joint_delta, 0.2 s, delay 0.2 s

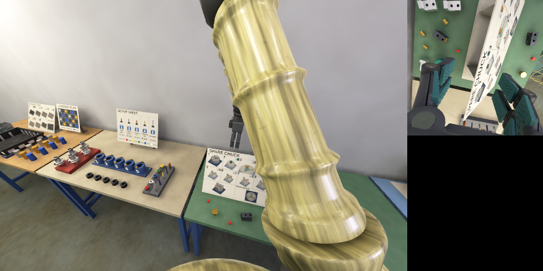R joints 142 -3 -33 110 33 -44 -100, 653 -468 345, 0 1 -100, -75 66 1, 72. Torso joints 786. Base. Camera 131 -36 833, 76 -33 -57, -40 -92 0

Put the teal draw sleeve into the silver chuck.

R475504502449495476519500 B500500500
